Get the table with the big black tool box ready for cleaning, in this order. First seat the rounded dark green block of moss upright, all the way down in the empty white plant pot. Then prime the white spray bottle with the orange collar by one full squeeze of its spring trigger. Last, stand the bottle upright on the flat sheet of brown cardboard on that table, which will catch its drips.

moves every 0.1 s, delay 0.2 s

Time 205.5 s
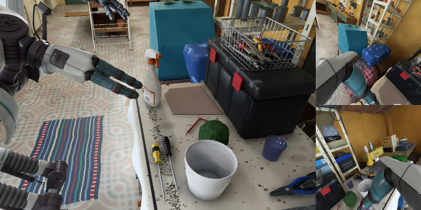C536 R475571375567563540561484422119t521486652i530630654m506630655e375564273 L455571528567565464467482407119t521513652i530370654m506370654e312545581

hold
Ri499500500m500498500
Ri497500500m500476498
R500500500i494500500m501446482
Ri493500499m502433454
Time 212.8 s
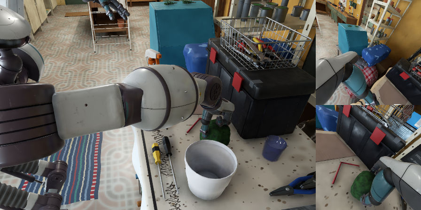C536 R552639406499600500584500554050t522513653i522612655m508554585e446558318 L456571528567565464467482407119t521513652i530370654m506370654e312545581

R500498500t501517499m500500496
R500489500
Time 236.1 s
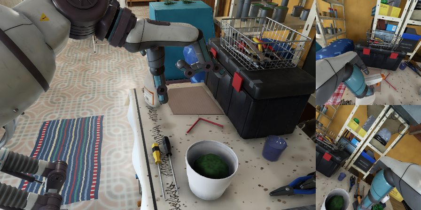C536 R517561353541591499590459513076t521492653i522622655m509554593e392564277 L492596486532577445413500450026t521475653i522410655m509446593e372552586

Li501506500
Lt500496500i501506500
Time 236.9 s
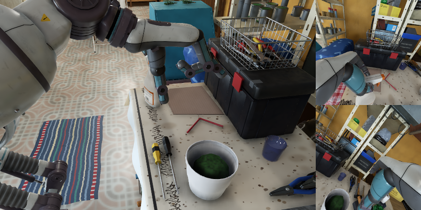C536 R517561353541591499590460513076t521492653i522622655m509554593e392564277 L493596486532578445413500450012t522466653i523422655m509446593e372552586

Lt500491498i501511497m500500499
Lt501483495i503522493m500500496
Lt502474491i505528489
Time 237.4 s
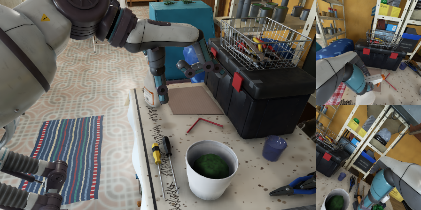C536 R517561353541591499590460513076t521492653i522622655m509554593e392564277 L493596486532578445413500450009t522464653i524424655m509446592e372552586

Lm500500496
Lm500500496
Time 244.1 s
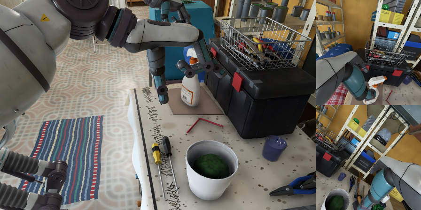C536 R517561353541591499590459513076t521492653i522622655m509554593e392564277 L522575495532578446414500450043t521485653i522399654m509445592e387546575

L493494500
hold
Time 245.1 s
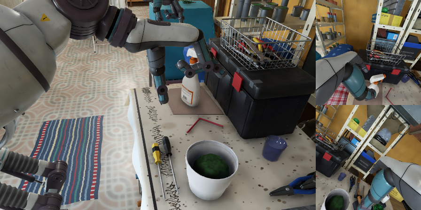C536 R517561353541591499590459513076t521492653i522622655m509554593e392564277 L515571495531578446413500450043t521485653i522399654m509445592e381545578

hold
hold
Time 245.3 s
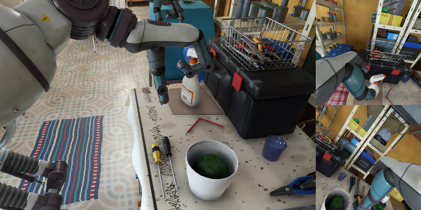C536 R517561353541591499590460513076t521492653i522622655m509554593e392564277 L515571495531578446413500450043t522485653i522399654m509445592e381545578

hold
hold
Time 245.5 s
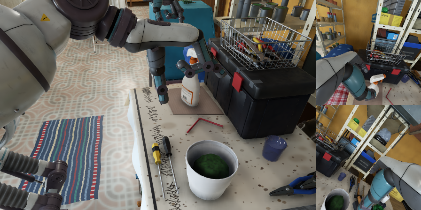C536 R517561353541591499590459513076t521492653i522622655m509554593e392564277 L515571495531578446413500450043t521485653i522399654m509445592e381545578

hold
hold
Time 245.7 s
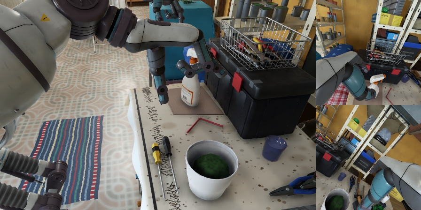C536 R517561353541591499590459513076t521492653i522622655m509554593e392564277 L515571495531578446413500450043t521485653i522399654m509445592e381545578

done
